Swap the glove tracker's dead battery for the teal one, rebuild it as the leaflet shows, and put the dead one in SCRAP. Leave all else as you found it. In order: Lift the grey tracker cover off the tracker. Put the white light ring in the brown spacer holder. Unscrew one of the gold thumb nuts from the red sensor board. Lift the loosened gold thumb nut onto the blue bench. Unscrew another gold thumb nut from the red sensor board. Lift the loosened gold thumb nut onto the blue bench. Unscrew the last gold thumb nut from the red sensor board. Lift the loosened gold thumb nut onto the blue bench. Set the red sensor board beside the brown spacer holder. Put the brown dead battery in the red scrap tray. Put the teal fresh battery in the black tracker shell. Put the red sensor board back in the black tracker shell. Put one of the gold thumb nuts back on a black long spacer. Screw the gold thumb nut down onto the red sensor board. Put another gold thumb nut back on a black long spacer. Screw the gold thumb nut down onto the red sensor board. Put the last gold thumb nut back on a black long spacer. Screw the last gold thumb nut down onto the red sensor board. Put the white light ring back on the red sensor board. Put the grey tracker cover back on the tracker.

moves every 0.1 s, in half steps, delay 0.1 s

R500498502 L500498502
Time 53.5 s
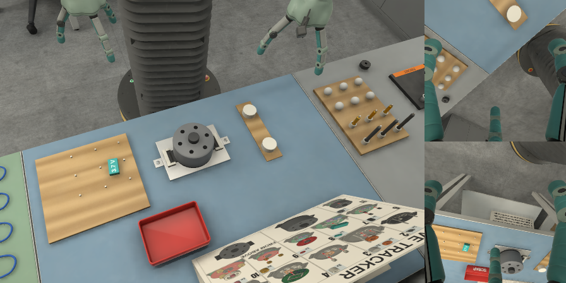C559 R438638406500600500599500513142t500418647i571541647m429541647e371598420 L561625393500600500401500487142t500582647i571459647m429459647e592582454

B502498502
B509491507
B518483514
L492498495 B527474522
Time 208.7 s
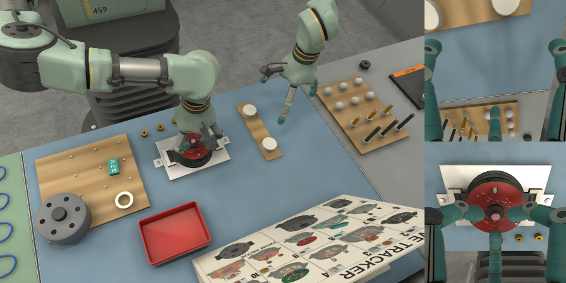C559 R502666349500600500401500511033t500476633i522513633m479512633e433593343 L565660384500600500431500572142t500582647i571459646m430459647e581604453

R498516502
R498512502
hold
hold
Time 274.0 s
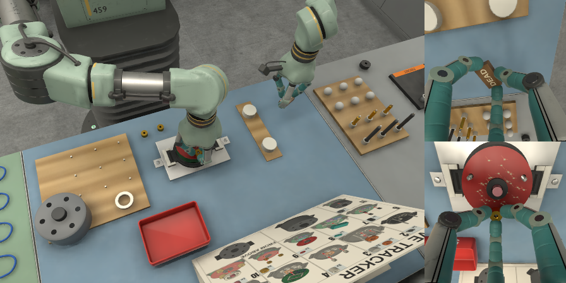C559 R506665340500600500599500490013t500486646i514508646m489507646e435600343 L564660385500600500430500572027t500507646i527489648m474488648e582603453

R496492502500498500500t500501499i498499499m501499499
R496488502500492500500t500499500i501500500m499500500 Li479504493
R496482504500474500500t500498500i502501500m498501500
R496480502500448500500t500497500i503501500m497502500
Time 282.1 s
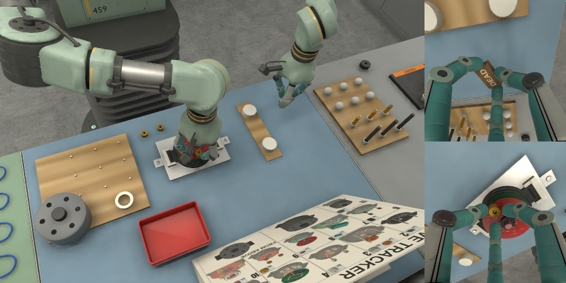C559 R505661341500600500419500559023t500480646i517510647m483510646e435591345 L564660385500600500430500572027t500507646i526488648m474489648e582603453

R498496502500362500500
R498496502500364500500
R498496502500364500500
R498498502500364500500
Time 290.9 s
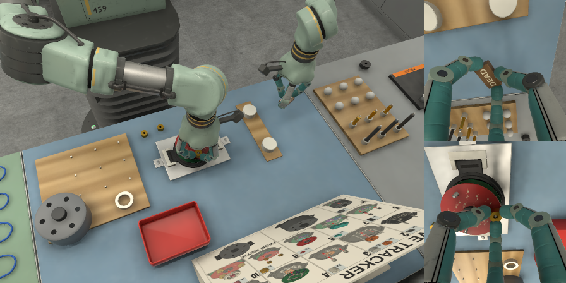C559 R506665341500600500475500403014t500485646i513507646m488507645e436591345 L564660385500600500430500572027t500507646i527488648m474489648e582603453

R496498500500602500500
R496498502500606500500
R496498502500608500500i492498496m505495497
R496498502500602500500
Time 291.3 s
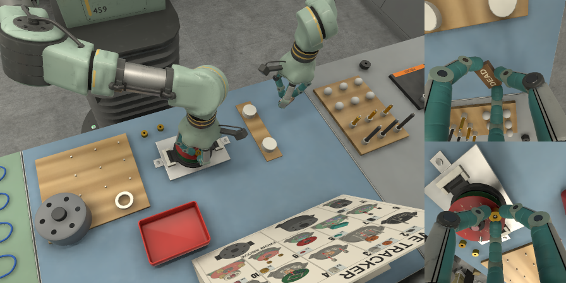C559 R506665341500600500425500434014t500485646i514507646m488507645e436592345 L564660385500600500430500572027t500507646i527488648m474489648e582603453

R496498500500572500500
hold
Ri494498497m505496497
Rt500506497i493498497m506496497
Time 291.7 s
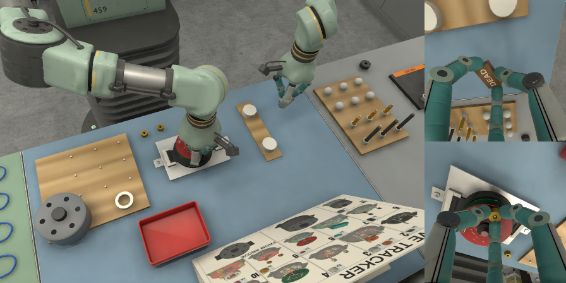C559 R506665341500600500405500468013t500485646i513507646m488507645e436592345 L564660385500600500430500572027t500507646i527488648m474489648e582603453

Rt500507497i492497496m507495496
Rt500506497i493497497m506496497
R496494502t500502499i498499499m502499499
R496488502498494500500t500499500i501500500m499500500 Li479504493
R496482502498474500500t500498500i502501500m498501500
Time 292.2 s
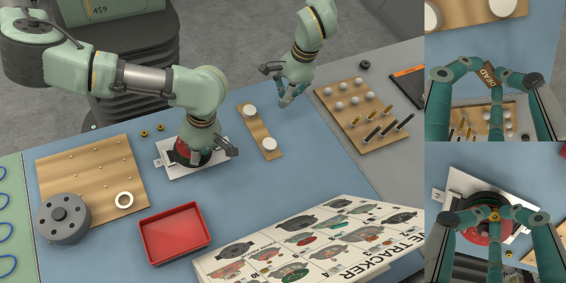C559 R505665341500600500405500468014t500484646i513507646m488507646e436592345 L564660385500600500430500572027t500507646i527488648m474489648e582603453

R498478502500448500500t500498500i502502500m498501500
R498480502500420500500m498501500
R498486502500398500500t500498500i502501500m498502500
R498492502500384500500i502501500m498502500
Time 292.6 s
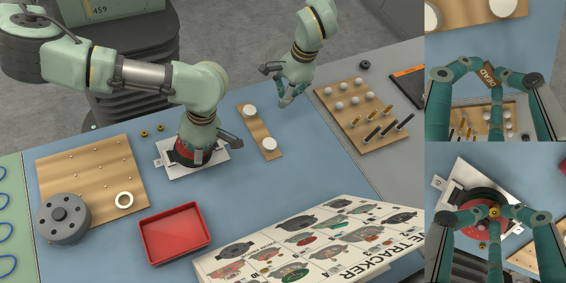C559 R505662341500600500416500445019t500482646i515508646m486508646e436590345 L564660385500600500430500572027t500507646i527488648m474489648e582603453

R498496504500380500500m498502501
R498498502500378500500i501501501
R498498502500378500500
R498498502500378500500
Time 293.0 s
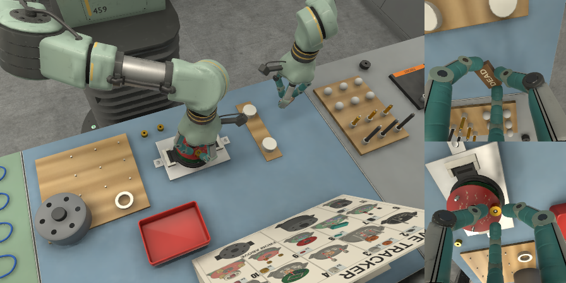C559 R505662341500600500481500402023t500480646i517510646m483510646e436588346 L564660385500600500430500572027t500507646i527488648m474489648e582603453

R498500502500378500500
R496506502500378500500
R496512502500384500500
R496514502500420500500
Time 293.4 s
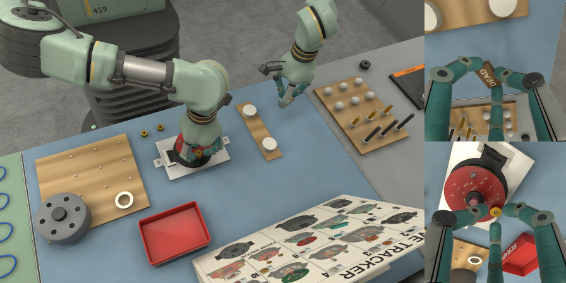C559 R505663341500600500552500415023t500480646i517510647m483510646e436588346 L564660385500600500430500572027t500507646i527488648m474489648e582603453

R498514502500458500500
R498508502
hold
hold
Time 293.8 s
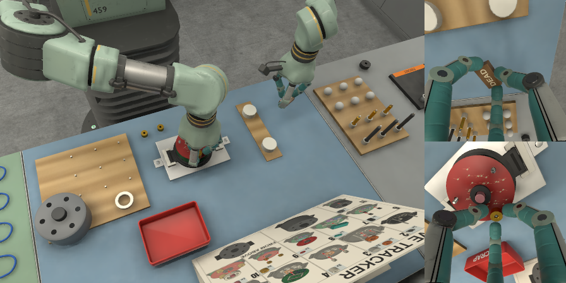C559 R505665341500600500573500432023t500481646i517510647m483510646e437589346 L564660385500600500430500572027t500507646i527488648m474489648e582603453

Rt500498501
hold
Rt500502501i496498500m503498500
R498500502500502498500t500503501i495497500m504497500
R498500502500506498500t500502501i498499500m502499500
R496500502500510500500t500503499i495497498m505497498
R496500502500516500500t500506497i491495495m508495496
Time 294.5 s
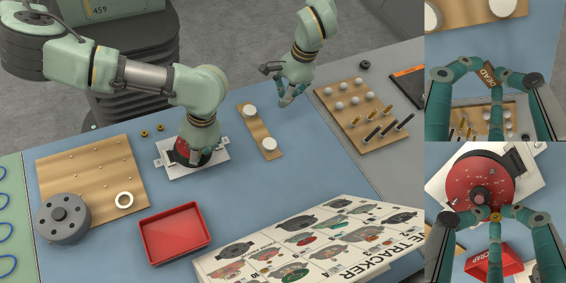C559 R506665341500600500572500430017t500484647i514508647m486508647e436590346 L564660385500600500430500572027t500507646i527488648m474489648e582603453

R496500502500530500500t500508496i488493494m511494494
R496498502500548500500i489494494
R496498502500574500500t500506497
R496498502500598500500i489496495m509493495
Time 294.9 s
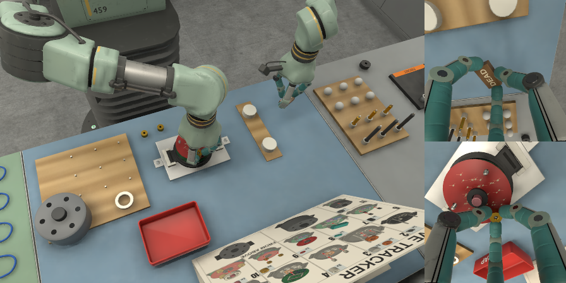C559 R506665341500600500560500420013t500486646i513506646m488508646e436590346 L564660385500600500430500572027t500507646i527488648m474489648e582603453

R498498502500614500500e504514498
R498498502500620500500i488498495m508492495
R498498502500620500500
R498498502500620500500t500502499i491501497m504494497
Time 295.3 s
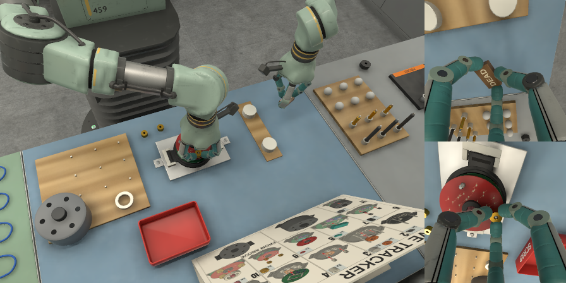C559 R506665341500600500492500400013t500486645i514505646m488508646e436591345 L564660385500600500430500572027t500507646i527488648m474489648e582603453

R498498502500620500500t500503499i490501497
R498498500500622500500i490502497
R498498500500622500500i489503496m505493496
R498498500500614500500i490503497m504493497
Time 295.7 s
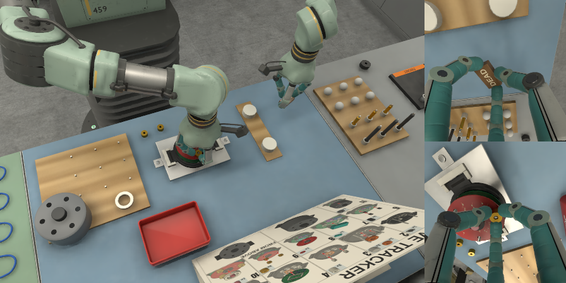C559 R506665341500600500428500431013t500486646i514505646m488508646e436592345 L564660385500600500430500572027t500507646i527488648m474489648e582603453

R498498500500580500500
R496498502500542500500
Rt500504498i490501496m505491496
Rt500506497i491497496m506491496
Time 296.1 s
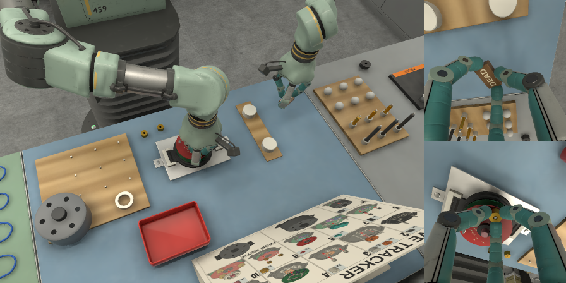C559 R506665341500600500405500468013t500485646i512509646m488508646e436593345 L564660385500600500430500572027t500507646i527488648m474489648e582603453

R498498502i490496495m507491495
Rt500505498i493497497m505493497
Rt500502499i497499499m502498499
Rt500499500i501501500m499500500
Rt500498500i502502500m498501500
Rt500497500i502502500m497501500
hold
Rt500498500i501501500
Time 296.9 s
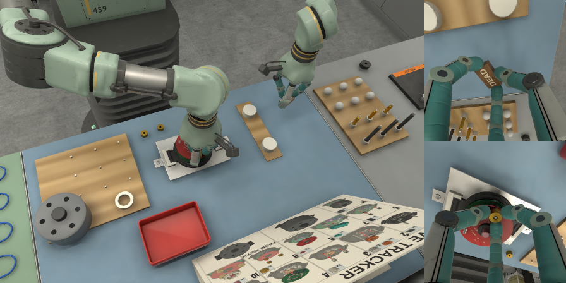C559 R506665341500600500405500469019t500482646i514510646m485510646e436593345 L564660385500600500430500572027t500507646i527488648m474489648e582603453

Rt500498500
hold
hold
Rm499500500
Rt500501500
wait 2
R496480504t500498500i502501500m499501500
R489466507
R469464529500504500500i502500500m498501500
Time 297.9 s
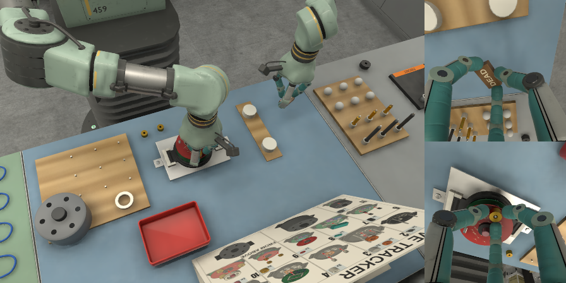C559 R506663341500600500405500469022t500480646i516511646m484510646e436591345 L564660385500600500430500572027t500507646i527488648m474489648e582603453

R442476554500506500500t500499501i502500501m498500501
R422488572500508500500t500499501m498500501
R413494579500508500500e435492473
R411498583500510500500i501500500
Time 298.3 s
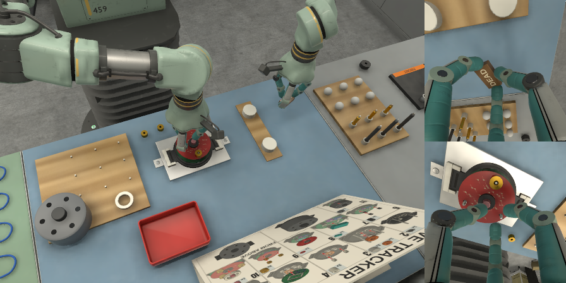C559 R495660352500600500404500472026t500479647i518511647m482511647e426587341 L564660385500600500430500572027t500507646i527488648m474489648e582603453

R411504583500510500500
R422518572500508500500 Lm521505492
R438532558502508500500
R462540536
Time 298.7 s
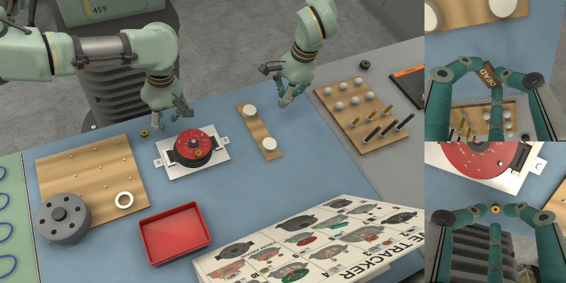C559 R482662363501600499403500477026t500479647i518511647m482511647e419587338 L564660385500600500430500572027t500507646i527488648m474489648e582603453

R480536518
R493524505
R498510502500502500500
hold
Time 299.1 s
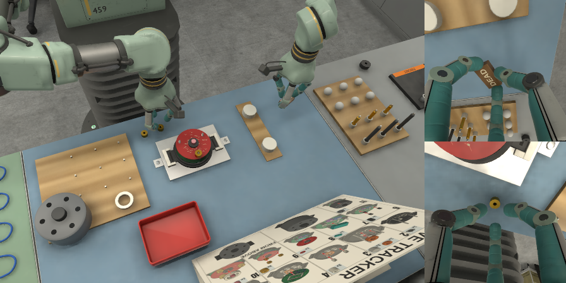C559 R479668366500600500402500479026t500479647i518511647m482511647e417591337 L564660385500600500430500572027t500507646i527488648m474489648e582603453

hold
hold
R498512500
R498526500
R498538500
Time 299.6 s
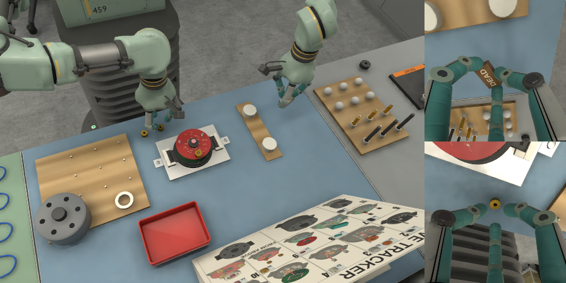C559 R479670366500600500402500480026t500479647i518511647m482511647e418593337 L564660385500600500430500572027t500507646i527488648m474489648e582603453

R498536500
R498528500
R500518502
R498508502
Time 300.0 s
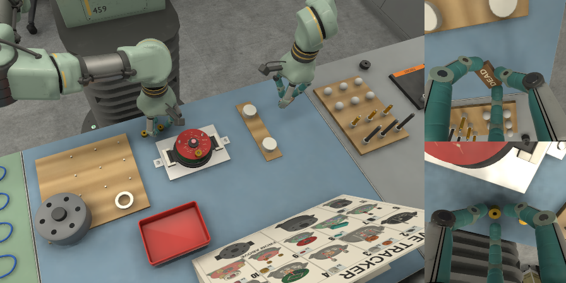C559 R479676366500600500402500480026t500479647i518511647m482511647e419597336 L564660385500600500430500572027t500507646i527488648m474489648e582603453

Lm521504492
hold
Ri501499500m499500500
hold
Rt500504500i497497500m503498500
Rt500505500m504498500
Rt500505500i496498500
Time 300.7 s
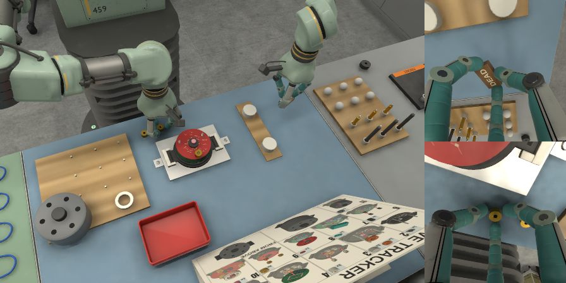C559 R479676366501600500402501480021t500482647i517509646m484510646e419597336 L564660385500600500430500572027t500507646i527488648m474489648e582603453

Rt500502500i498499500m502499500
Rt500504498i495498498m504497498
Rt500507497i491495496m508495496
Rt500509496i489494494m510494494
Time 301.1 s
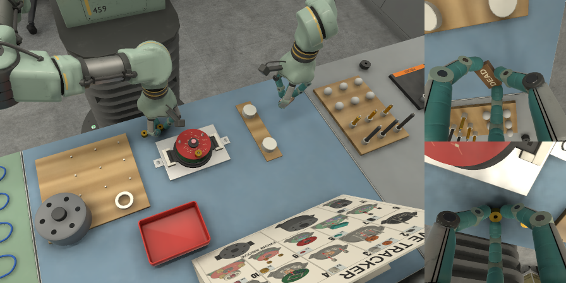C559 R479676366501600500402501480015t500485646i514508646m487508646e419597336 L564660385500600500430500572027t500507646i527488648m474489648e582603453

Rm509495496
R498496502i491494495
R498488502
R498474500500492500500
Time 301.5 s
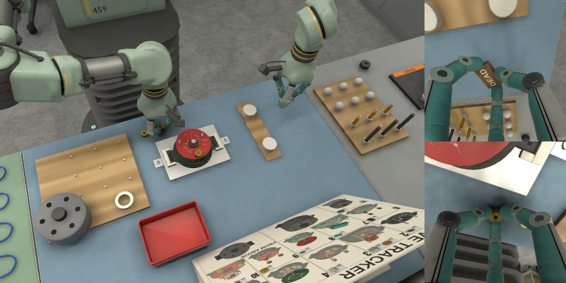C559 R479676366500600500402500480013t500486646i513508645m488507645e419597336 L564660385500600500430500572027t500507646i527488648m474489648e582603453

R502452498500456500500
R508436497500416500500
R523428492500384500500
R536432488500370500500
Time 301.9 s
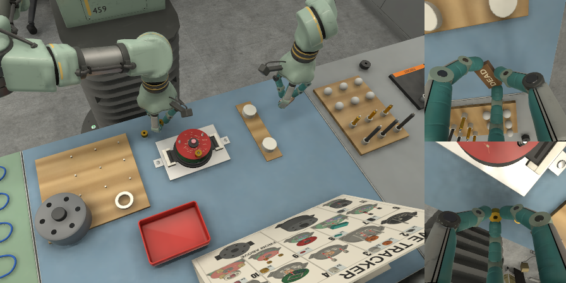C559 R480669366500600500413500451013t500486646i513508645m488507645e419591337 L564660385500600500430500572027t500507646i527488648m474489648e582603453

R548446481500366500500i492493496
R559462478500368500500
R565478475500368500500
R569488473500368498500
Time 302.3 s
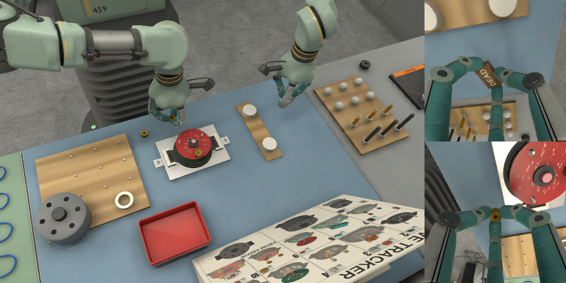C559 R491660362500600500483500401013t500486646i513507646m489507645e426582343 L564660385500600500430500572027t500507646i527488648m474489648e582603453

R571494471498368498500
R571496473498370498500
R563496477498382500500
R552498481500400500500
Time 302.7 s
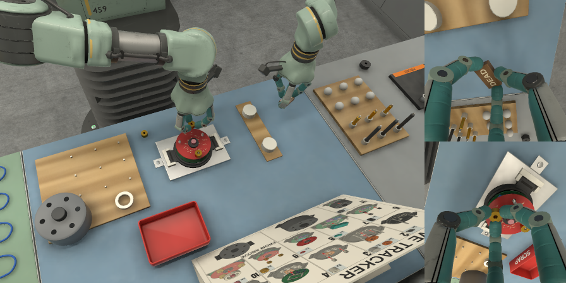C559 R504659357500600500557500418013t500486646i513507646m489507645e436582347 L564660385500600500430500572027t500507646i527488648m474489648e582603453

R534498487500434500500
R515498494500466498500
hold
hold
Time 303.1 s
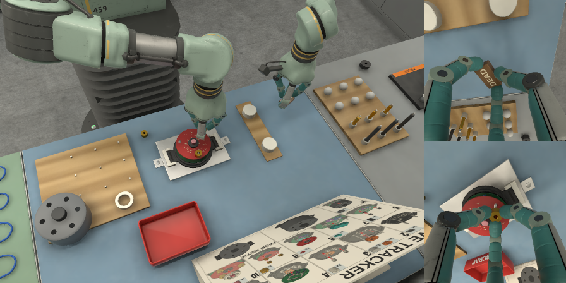C559 R508659355500600500578500438013t500486646i513507646m489507645e439583349 L564660385500600500430500572027t500507646i527488648m474489648e582603453

hold
hold
R498500502
R498506502
R496510502
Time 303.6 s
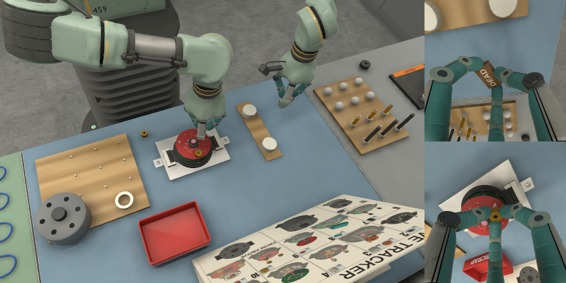C559 R508659355500600500578500438013t500486646i513507646m489507645e439584349 L564660385500600500430500572027t500507646i527488648m474489648e582603453

R496512502
R496510502
R498510502500498500500
R498510502i491493495m507496496
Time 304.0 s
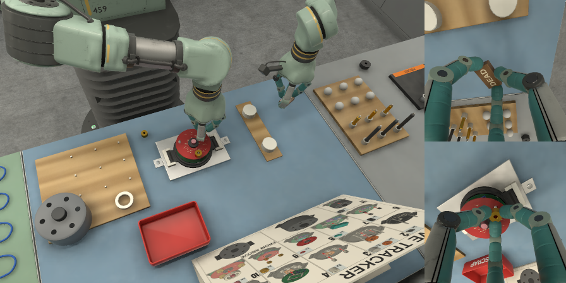C559 R508662355500600500578500438013t500486646i513507646m489507645e439585349 L564660385500600500430500572027t500507646i527488648m474489648e582603453

R498512502
R496510502
R496510502
hold
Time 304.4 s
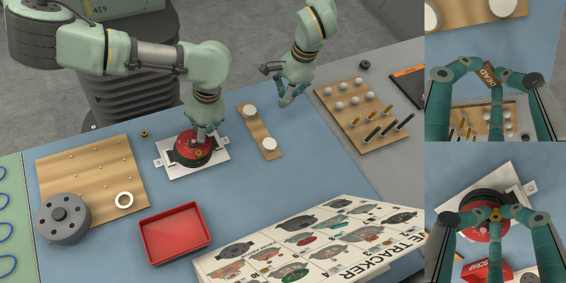C559 R508664355500600500579500439013t500486646i514507646m489507645e440587348 L564660385500600500430500572027t500507646i527488648m474489648e582603453

hold
R498500502500504500500
R498500502500520500500
R498500502500544500500
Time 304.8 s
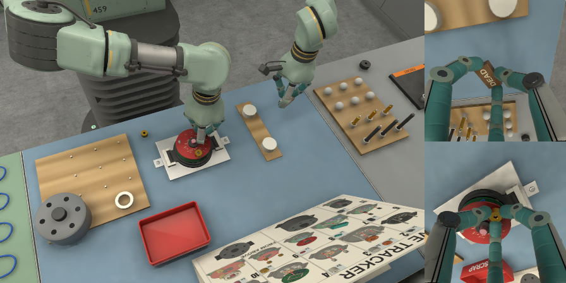C559 R508665355500600500578500437013t500486646i514507646m489507645e440587348 L564660385500600500430500572027t500507646i527488648m474489648e582603453

R498500502500582500500
R498500502500616500500
R498498502500638500500m506495497
R498498502500646500500
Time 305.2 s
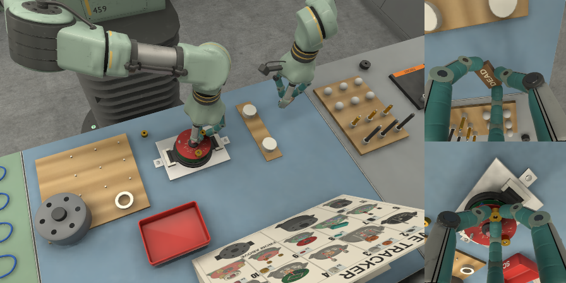C559 R508665355500600500538500407013t500485646i514507646m489507645e440587348 L564660385500600500430500572027t500507646i527488648m474489648e582603453

R498498502500648500500
R498500502500648500500
R498498502500648500500e500518496
R498498502500648500500
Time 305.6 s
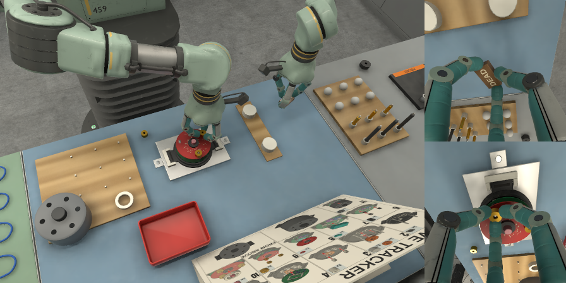C559 R508665355500600500452500412013t500485646i513507646m489507645e440588348 L564660385500600500430500572027t500507646i527488648m474489648e582603453

R498498500500648500500
R498498500498648500500
R498498502498648500500
R498498502500648500500
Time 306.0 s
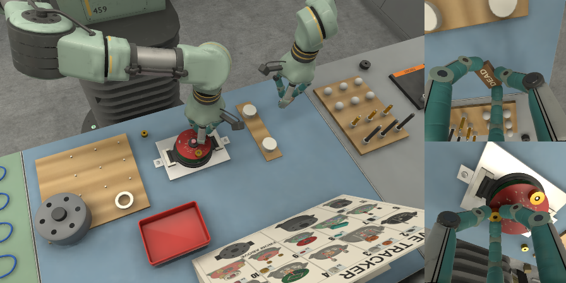C559 R508665355500600500402500482013t500485646i513507646m488507646e439590347 L564660385500600500430500572027t500507646i527488648m474489648e582603453

R498498500500648500500
R498498500500648500500
R498498500500648500500
R498498500500648500500t501507497m506494496
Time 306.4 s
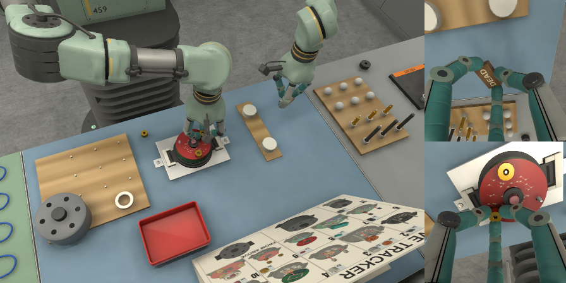C559 R508665355500600500424500565013t500485646i513507646m488507646e439592347 L564660385500600500430500572027t500507646i527488648m474489648e582603453

R496498500500648500500
R496498500500648500500
R496498500500648500500
R496498500500648500500e502524496
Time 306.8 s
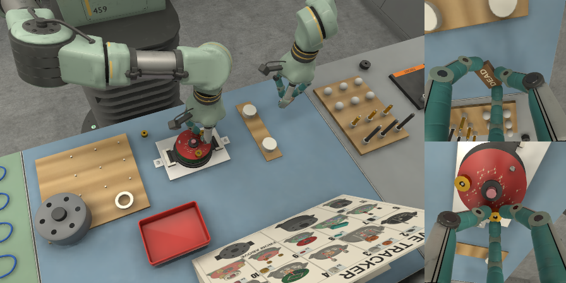C559 R508665355500600500503500600013t500485646i513507646m488506646e439594346 L564660385500600500430500572027t500507646i527488648m474489648e582603453

R496498500500648500500
R496498502500648500500
R496496502500648500500
R496498502500640500500
